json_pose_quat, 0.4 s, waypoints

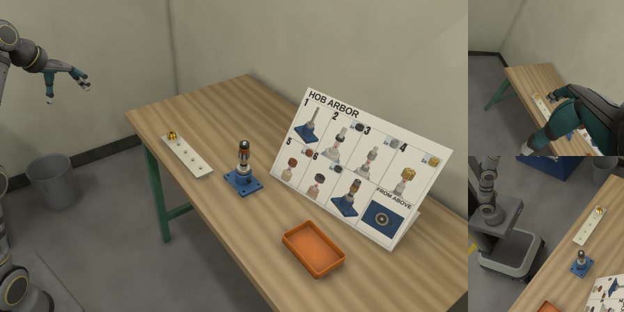R 425 183 304, 0 0 -100, 100 0 0, 81, tips 13 -10 103, 18 89 104, 3 90 105. Base. Camera 99 -682 781, 58 49 -65, 65 -76 1
{"arm": {"position": [0.425, 0.183, 0.304], "rotation": [0.002, 0.707, 0.707, 0.001], "gripper": 0.081, "thumb": [0.013, -0.010, 0.103], "index": [0.018, 0.089, 0.104], "middle": [0.003, 0.090, 0.105]}, "base": [0.000, 0.000, 0.000]}

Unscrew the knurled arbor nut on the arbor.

{"arm": {"position": [0.429, 0.182, 0.302], "rotation": [0.002, 0.707, 0.707, 0.000]}, "base": [0.075, -0.025, -0.095]}
